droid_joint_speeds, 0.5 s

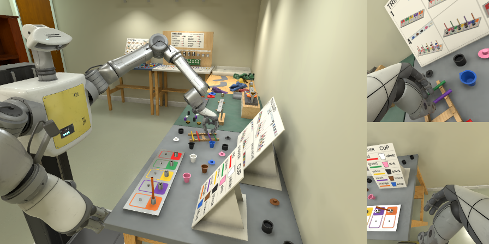R joints 56 109 -60 105 -52 61 -141, 477 -383 221, -27 64 -72, 84 -21 -50, 47, tips 13 19 134, 25 82 136, 7 82 135, -10 43 71. L joints 114 66 -143 92 -106 30 -101, 661 412 46, -2 7 -100, -95 -31 0, 16, tips 16 -35 134, 26 -67 135, 7 -67 135, -11 -44 71. Torso joints 634. Base. Camera 760 -677 579, -21 89 -40, 97 23 1

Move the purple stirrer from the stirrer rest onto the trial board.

[0.00, 0.00, 0.00, 0.00, 0.00, 0.00, 0.00, 0.55, 0.000, 0.000, 0.000, 0.000, 0.000, 0.000, 0.000, 0.000, 0.000, 0.000, 0.000, 0.000, -0.22, 0.04, 0.24, 0.01, -0.22, 0.11, 0.11, 0.85, 0.000, 0.000, 0.000, 0.000, 0.000, 0.000, 0.000, 0.000, 0.000, 0.000, 0.000, 0.000, 0.002, 0.000, 0.000, 0.000]
